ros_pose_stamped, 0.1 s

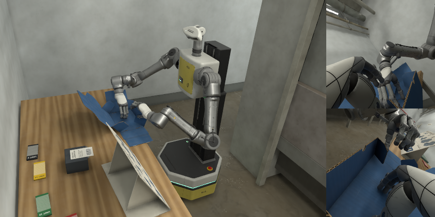R 579 -17 19, 5 2 -100, 0 100 2, 59, tips 12 13 134, 25 88 136, 6 88 135, -12 89 131. L 525 106 98, 30 -73 -62, -23 57 -79, 48, tips 13 -18 134, 25 -83 135, 6 -83 135, -11 -84 132. Base. Camera 1030 1543 1009, -38 -78 -50, -91 41 5
right_pose: {position: {x: 0.5795, y: -0.0175, z: 0.0189}, orientation: {x: -0.001, y: 1.000, z: 0.009, w: 0.027}}
right_gripper: {position: 0.0591}
right_thumb: {thumb_x: 0.0124, thumb_y: 0.0131, thumb_z: 0.1339}
right_index: {index_x: 0.0248, index_y: 0.0883, index_z: 0.1361}
right_middle: {middle_x: 0.0065, middle_y: 0.0884, middle_z: 0.1354}
right_ring: {ring_x: -0.0115, ring_y: 0.0892, ring_z: 0.1312}
left_pose: {position: {x: 0.5248, y: 0.1060, z: 0.0982}, orientation: {x: -0.172, y: 0.882, z: -0.430, w: 0.084}}
left_gripper: {position: 0.0484}
left_thumb: {thumb_x: 0.0133, thumb_y: -0.0185, thumb_z: 0.1338}
left_index: {index_x: 0.0249, index_y: -0.0832, index_z: 0.1351}
left_middle: {middle_x: 0.0065, middle_y: -0.0830, middle_z: 0.1352}
left_ring: {ring_x: -0.0112, ring_y: -0.0838, ring_z: 0.1316}
base: {forward: 0.0000, left: 0.0000, turn_left: 0.000}

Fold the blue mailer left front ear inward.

right_pose: {position: {x: 0.5793, y: -0.0181, z: 0.0090}, orientation: {x: -0.001, y: 1.000, z: 0.001, w: 0.026}}
right_gripper: {position: 0.0624}
right_thumb: {thumb_x: 0.0125, thumb_y: 0.0130, thumb_z: 0.1344}
right_index: {index_x: 0.0250, index_y: 0.0935, index_z: 0.1358}
right_middle: {middle_x: 0.0064, middle_y: 0.0891, middle_z: 0.1354}
right_ring: {ring_x: -0.0115, ring_y: 0.0896, ring_z: 0.1312}
left_pose: {position: {x: 0.5358, y: 0.1234, z: 0.1004}, orientation: {x: -0.172, y: 0.882, z: -0.430, w: 0.083}}
left_gripper: {position: 0.0402}
left_thumb: {thumb_x: 0.0133, thumb_y: -0.0205, thumb_z: 0.1338}
left_index: {index_x: 0.0249, index_y: -0.0802, index_z: 0.1352}
left_middle: {middle_x: 0.0065, middle_y: -0.0800, middle_z: 0.1353}
left_ring: {ring_x: -0.0112, ring_y: -0.0788, ring_z: 0.1316}
base: {forward: 0.0002, left: 0.0000, turn_left: 0.000}
